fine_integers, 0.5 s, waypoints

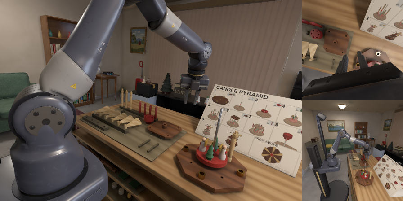R 585 -130 1093, 19 11 -98, 51 -86 1, 31. Base. Camera -52 -377 1287, 77 57 -30, 61 -79 7
58459,-12979,109284,-29637,-8109,-3296,3100,0,0,0

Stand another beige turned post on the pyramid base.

61820,6069,109150,-29346,-7960,-4140,3100,13,23,1
